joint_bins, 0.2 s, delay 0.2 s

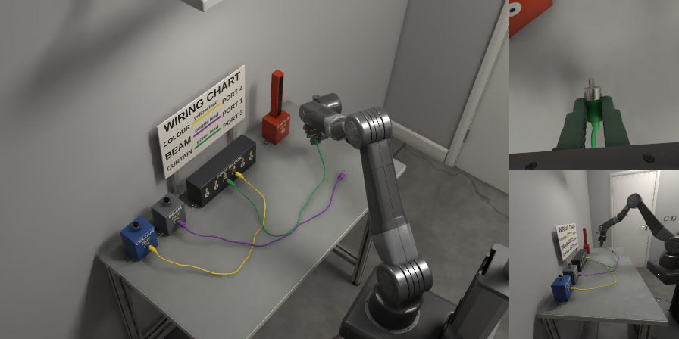R joints 33 49 66 -2 50 5, 569 -421 80, 20 -16 -97, -61 -79 0, 15. Torso joints 455. Camera -45 949 1571, 36 -56 -74, -84 -55 1

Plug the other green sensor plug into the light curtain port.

127 139 108 141 139 83 0 128
